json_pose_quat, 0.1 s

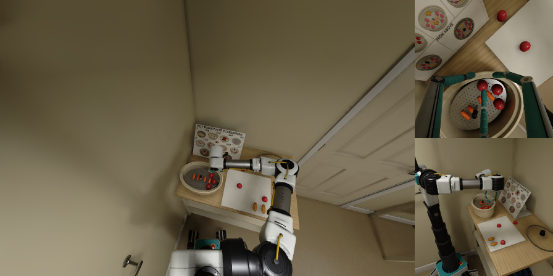R 549 -75 163, 12 -7 -99, -99 -6 -12, 48, tips 0 -30 200, 26 15 200, -26 15 200. Base. Camera 50 -5 1196, 61 0 -79, 0 -100 0
{"arm": {"position": [0.549, -0.075, 0.163], "rotation": [0.016, -0.726, 0.684, -0.070], "gripper": 0.048, "thumb": [0.000, -0.030, 0.200], "index": [0.026, 0.015, 0.200], "middle": [-0.026, 0.015, 0.200]}, "base": [0.000, 0.000, 0.000]}

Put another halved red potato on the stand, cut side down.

{"arm": {"position": [0.572, -0.143, 0.159], "rotation": [0.011, -0.699, 0.713, -0.048]}}
